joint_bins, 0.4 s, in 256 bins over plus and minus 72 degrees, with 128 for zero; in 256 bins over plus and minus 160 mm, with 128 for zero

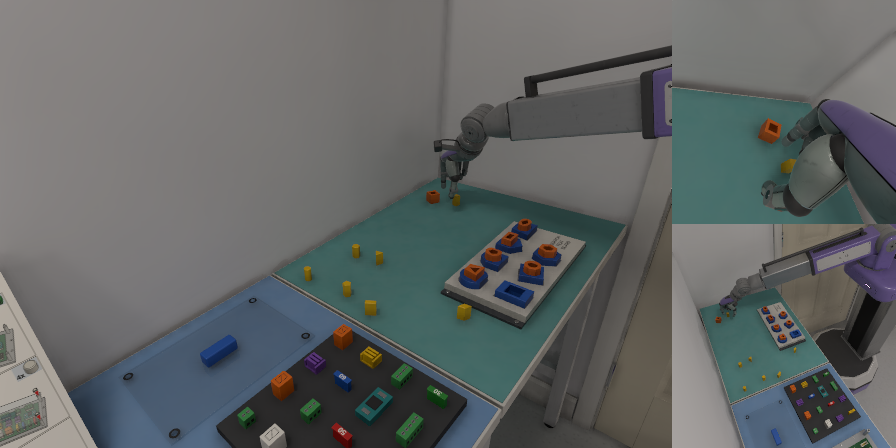R joints 14 73 217 -21 -41 40, 797 -221 807, 3 4 -100, 75 -66 -1, 26, tips 15 17 122, 15 80 123, 7 36 87, -8 31 78, -18 32 70. Torso joints 706. Base. Camera 280 704 1272, 63 -62 -47, -72 -69 -6

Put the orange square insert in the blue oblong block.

131 128 170 141 132 99 69 128 128 128 128 128 128 128 128 128 128 128 128 128 128 128 128 128 128 128
